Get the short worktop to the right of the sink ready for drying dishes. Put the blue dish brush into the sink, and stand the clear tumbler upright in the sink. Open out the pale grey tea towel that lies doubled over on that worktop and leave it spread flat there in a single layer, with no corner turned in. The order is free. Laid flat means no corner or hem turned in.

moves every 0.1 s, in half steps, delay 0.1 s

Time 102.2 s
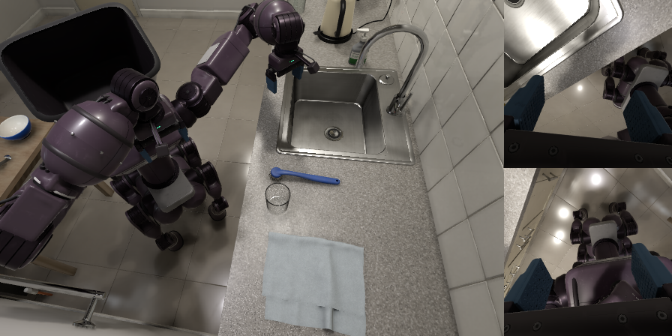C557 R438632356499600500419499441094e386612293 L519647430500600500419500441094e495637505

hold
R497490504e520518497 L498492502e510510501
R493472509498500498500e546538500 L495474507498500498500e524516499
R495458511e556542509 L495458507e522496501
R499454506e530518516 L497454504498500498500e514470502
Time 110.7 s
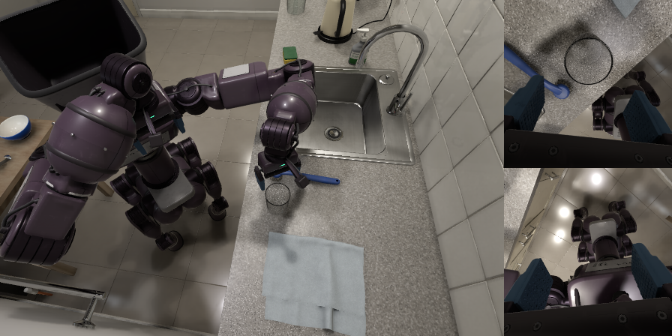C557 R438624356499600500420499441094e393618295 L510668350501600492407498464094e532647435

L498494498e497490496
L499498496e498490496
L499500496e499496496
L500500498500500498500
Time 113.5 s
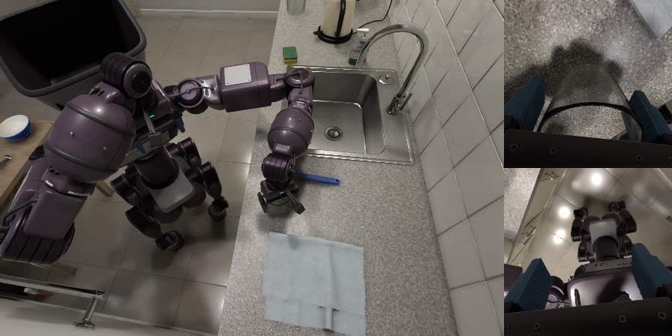C557 R438623356500600500420499441094e392618295 L511700347503600491407500464089e533656435

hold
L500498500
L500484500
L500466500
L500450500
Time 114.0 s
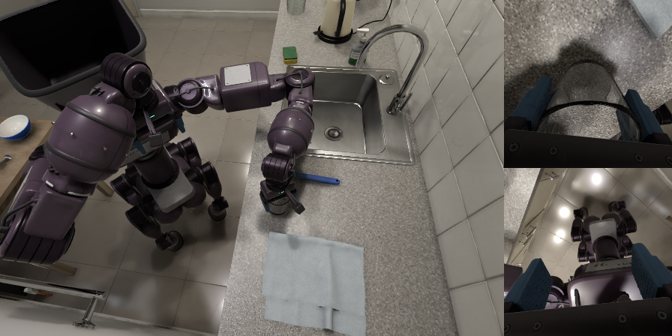C557 R438623356499600500420499441094e392618295 L511699347503600492407500464079e533656435

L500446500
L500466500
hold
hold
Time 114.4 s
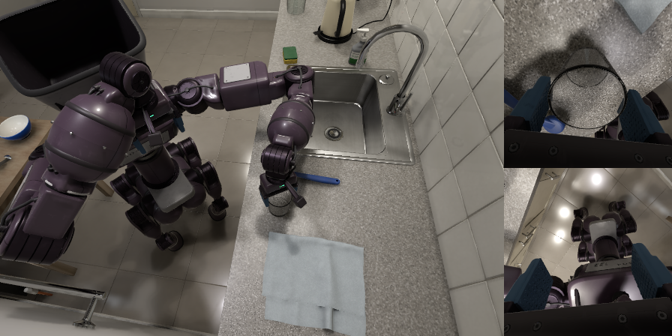C557 R438623356500600500420499441094e392618295 L511689347503600491407500464081e533653434

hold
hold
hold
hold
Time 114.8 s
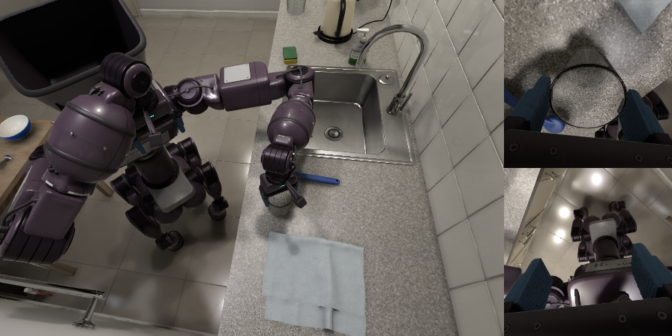C557 R438623356500600500420499441094e392618295 L511690347503600491407500464080e533653434

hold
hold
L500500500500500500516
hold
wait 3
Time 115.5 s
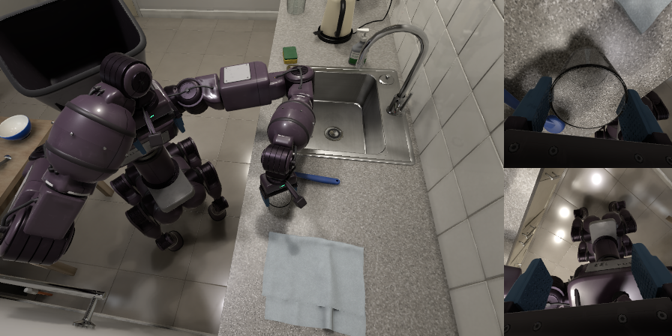C557 R438623356500600500420499441094e392618295 L511690347503600491407500464078e533653434

hold
hold
L501504496
L506514487
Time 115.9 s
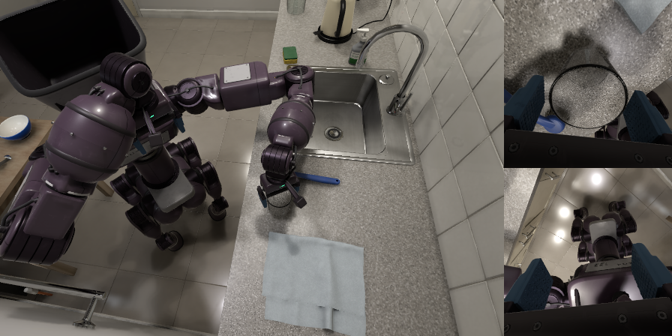C557 R438623356500600500420499441094e392618295 L511690347503600491407500464094e533653434

L506528487
L505538493
L500538500
L498534500
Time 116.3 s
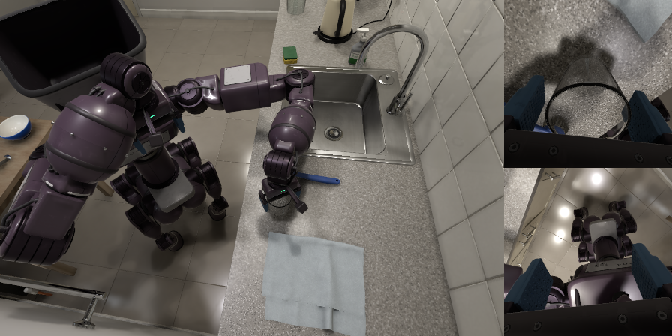C557 R438623356499600500420499441094e392618295 L512695345503600492407500464094e533656433

L500524500
hold
hold
L498500500500500500474
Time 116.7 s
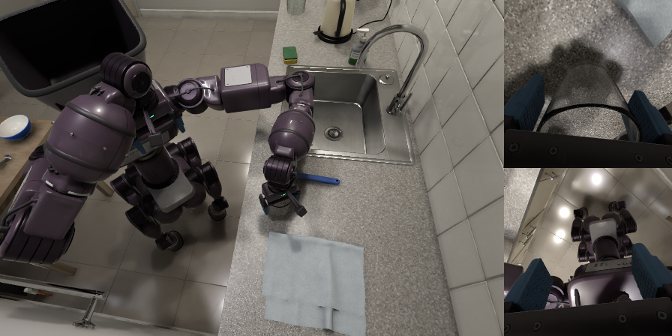C557 R438623356499600500420499441094e392618295 L512700345503600492407500464094e533658433

hold
L500500500
hold
hold
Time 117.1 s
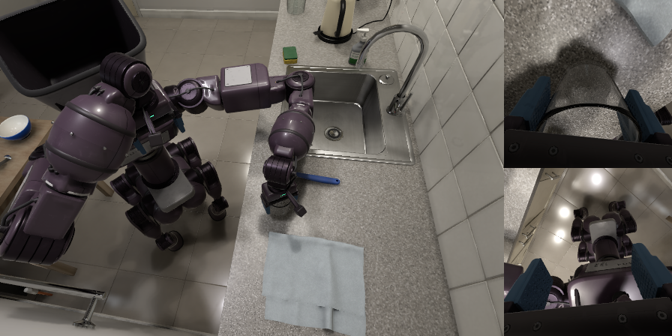C557 R438623356499600500420499441094e392618295 L512700345503600492407500464078e533658433

hold
hold
L500488500
L500474500
L500456500
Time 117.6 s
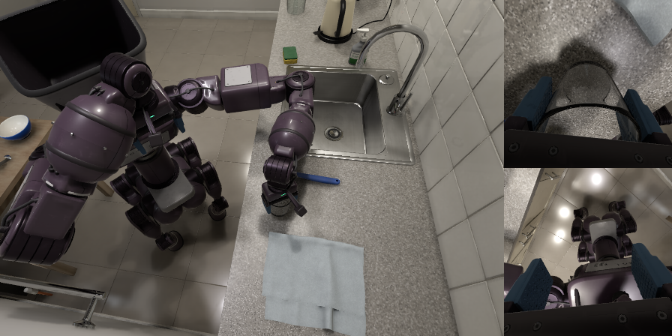C557 R438623356499600500420499441094e392618295 L512698345503600492407500464078e533657433

L500446500
L500456500
L500478500
hold
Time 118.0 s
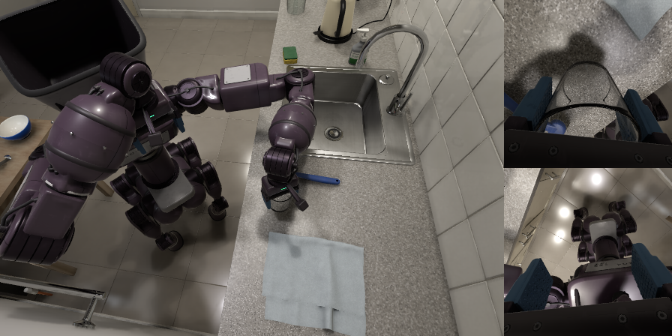C557 R438623356500600500420499441094e392618295 L512690345503600491407500464078e533654433

hold
L500496502
L504482514
L512468531
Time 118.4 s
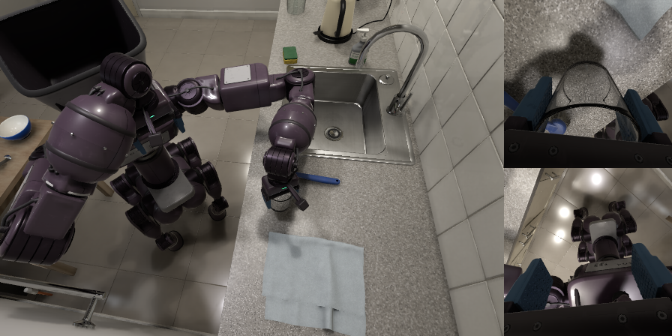C557 R438623356500600500420499441094e392618295 L512689345503600492407500464078e533654433

L526456557e494462563
L537454580e487452588
L545470597
L546492603
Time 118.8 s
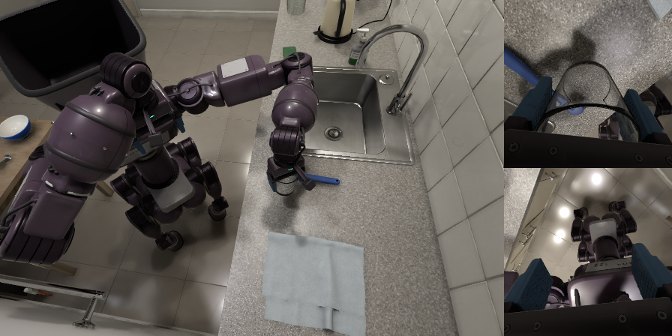C557 R438623356500600500420499441094e392618295 L518681358503600491407500464078e532648444

L548506607502500500500
L548506607
L546504607
L546504607
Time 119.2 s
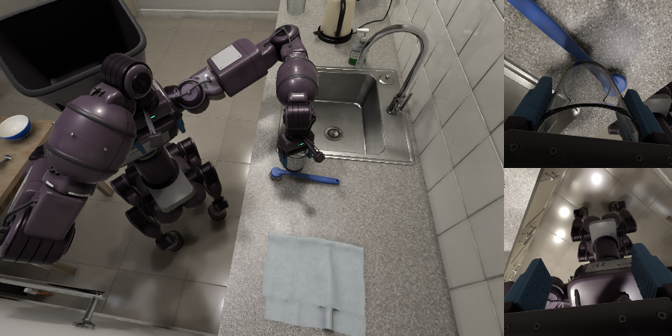C557 R438623356499600500420499441094e392618295 L527682380503600492407500464078e524638468

L548504607e430446582
L550506606e431454572
L548506607e432460563
L548504607
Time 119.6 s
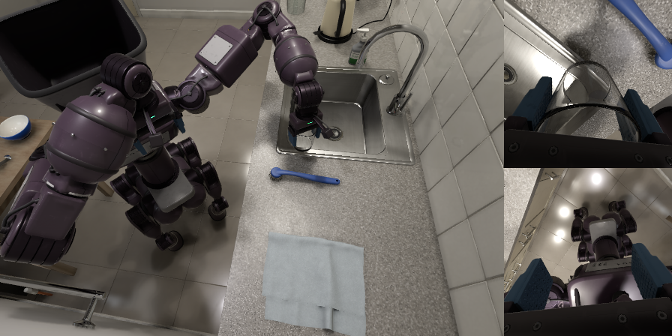C557 R438624356499600500420499441094e393618295 L537684401503600491407499464078e509626486

L546502609
L548506607
L548506605502500500500
L548506607
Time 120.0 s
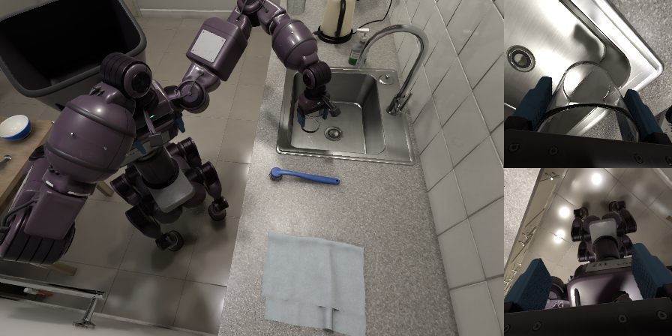C557 R438623356499600500420499441094e392618295 L547685424503600491407499464078e496619495

L548504607e465496527
L548508607e473502524
L545520601e480504519
L540536594e491506511
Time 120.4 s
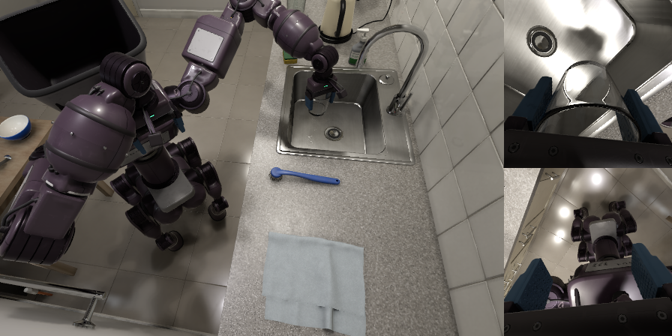C557 R438623356500600500420499441094e392618295 L556687445502600491407499464078e489618501

L531562571e506512503
L520588544
L508606517
L501610504
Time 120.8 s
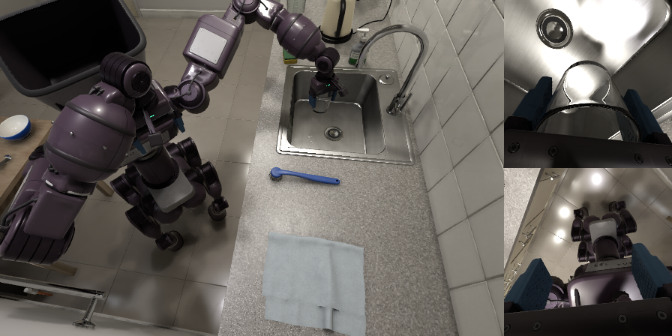C557 R438623356500600500420499441094e392618295 L562702458503600491407499464078e490620502

L498610498
L498608498
L500606498
L500596498
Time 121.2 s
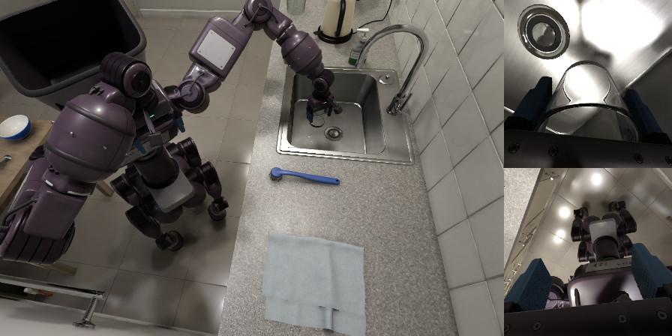C557 R438623356500600500420499441094e392618295 L562725458503600491407499464078e499625497

L500572500
L498544500
L498518500
hold
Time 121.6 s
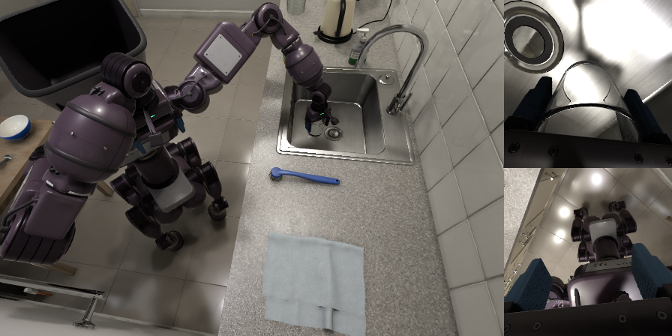C557 R438623356500600500420499441094e392618295 L562738458503600491407499464078e507630491

hold
L500500500
L500504500
L500508500
L500510500
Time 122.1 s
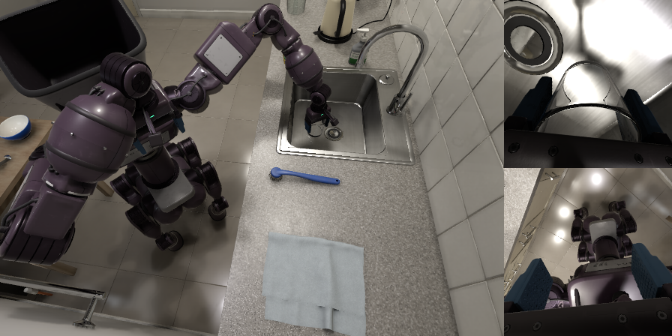C557 R438623356499600500420499441094e392618295 L562739458503600492407499464078e507630491

L500510500
L500510500
L500510500
L498510500
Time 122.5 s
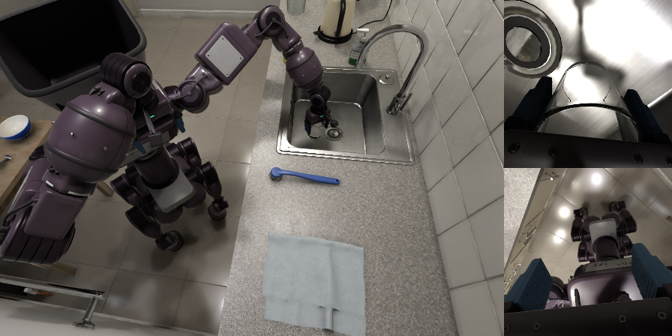C557 R438623356499600500420499441094e392618295 L562742458503600492407499464078e509631490

L498510500
L500498500
hold
hold
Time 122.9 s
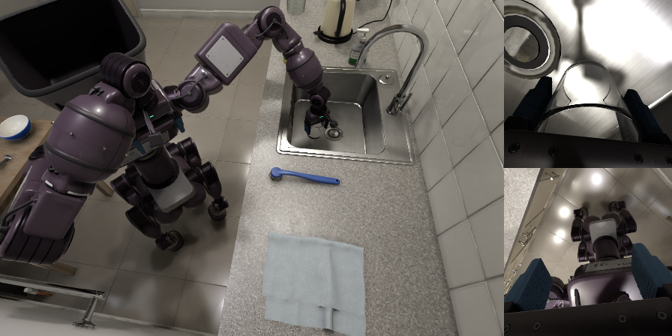C557 R438623356499600500420499441094e392618295 L562742458503600492407499464078e509632489

hold
hold
hold
L500500500500500500516
hold
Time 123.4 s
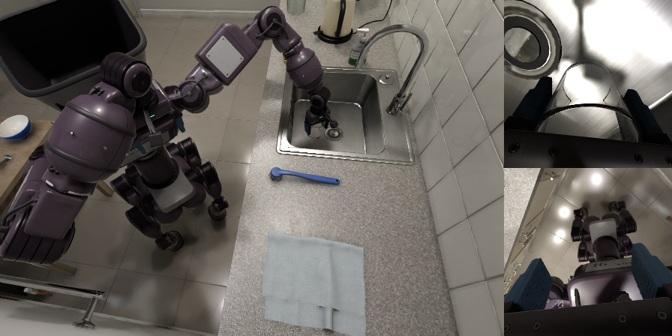C557 R438623356499600500420499441094e392618295 L562742458503600492407499464078e509631489

hold
hold
hold
hold
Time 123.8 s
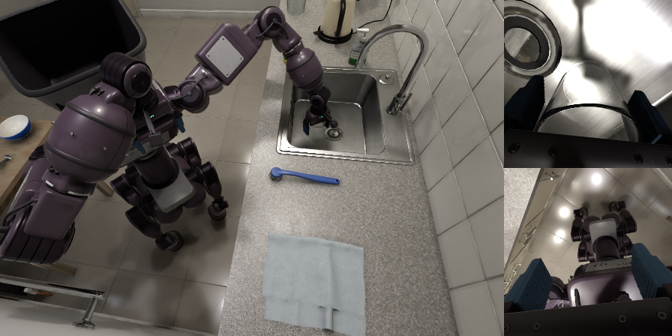C557 R438623356499600500420499441094e392618295 L562742458503600492407499464094e509631489

L498496500
L498478500
L500456500
L500428500
L500408500
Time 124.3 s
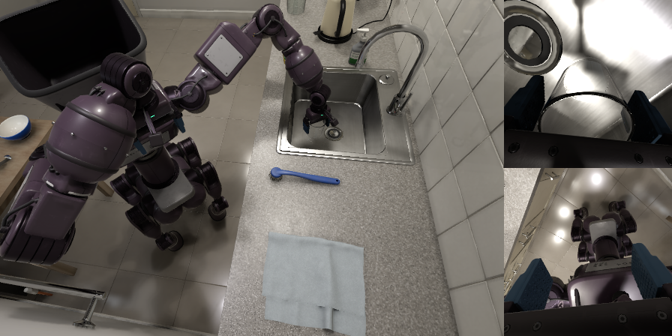C557 R438623356499600500420499441094e392618295 L562738458503600492407500464094e507630491

L500394500
L500388498
L497386494500500500500e451476529
L494390485500498500460e457480524
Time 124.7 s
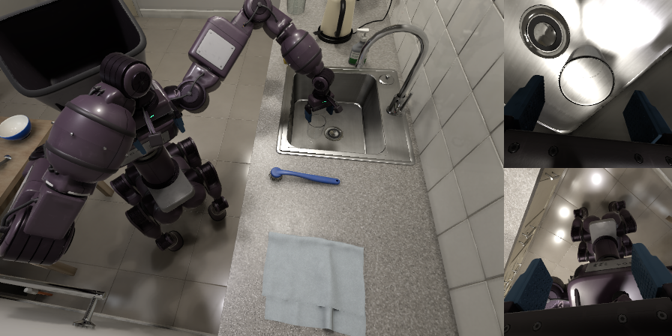C557 R438623356499600500420499441094e392618295 L562717458503600492407500464094e497623497

L487408463500490500460
L478430442500480500460
L469458419500470500500
L465476404498464500460
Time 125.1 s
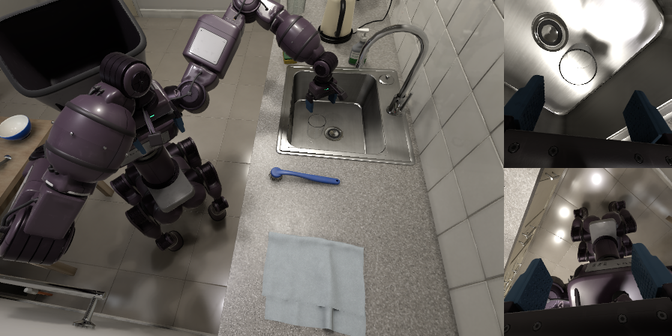C557 R438623356499600500420499441094e393618295 L559698452504600492409500458091e490618500

L460490394498462502469
L458492395498462502500e533506474
L458494393500462500500e541512473
L460494392498460500500e546518468
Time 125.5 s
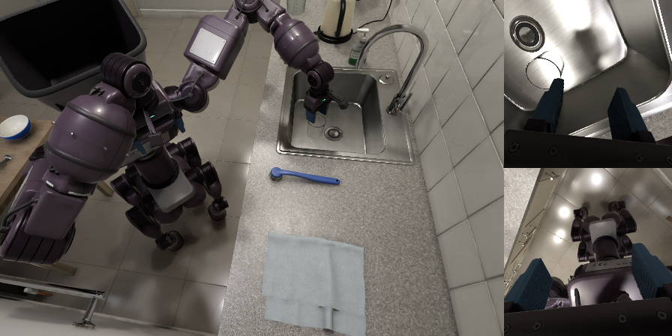C557 R438623356499600500420499441094e393618295 L551695431505600494424500436054e495617495

L458494393498460500500e553524461
L458496393498462502500
L458494393500462500500
L458494395500462500500
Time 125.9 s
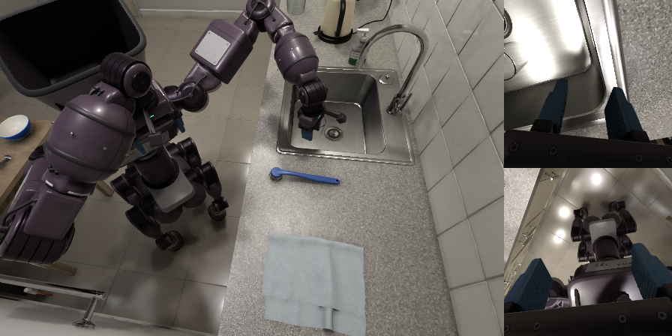C557 R438623356499600500420499441094e392618295 L543693409507600496444500417046e506622488

L458494393498460500500
L458494395498462500500
L461494404500464500500
L467494418500470500500
